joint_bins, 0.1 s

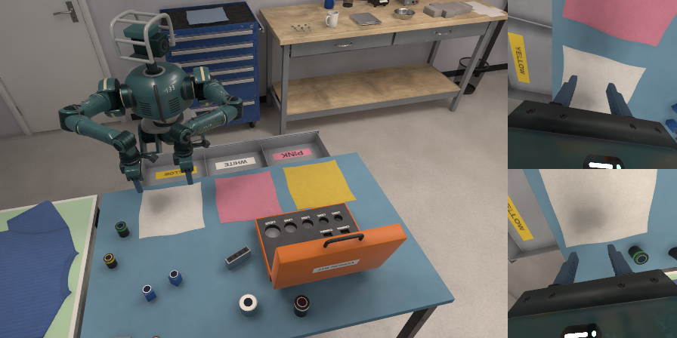R joints 109 18 -102 68 -71 92 -42, 549 -95 930, 0 0 -100, 100 0 0, 55. L joints 99 18 -84 68 94 -101 -40, 550 95 930, 0 0 -100, 100 0 0, 55. Torso joints 255. Base. Camera 1535 167 1857, -71 13 -69, 21 98 -3

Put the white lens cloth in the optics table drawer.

124 126 127 124 126 125 127 134 125 128 127 126 125 131 126 134 128 128 128 128
